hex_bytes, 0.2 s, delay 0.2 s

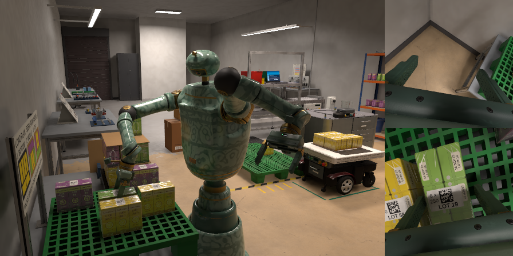R -341 573 1204, -32 94 -13, -36 1 93, 91. L 269 324 893, -51 66 -56, -74 0 67, 110. Base. Camera 838, 0 22 98, 100 0 0

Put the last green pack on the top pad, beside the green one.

7FA8027FC8008008006E1800800800800800800000800800800
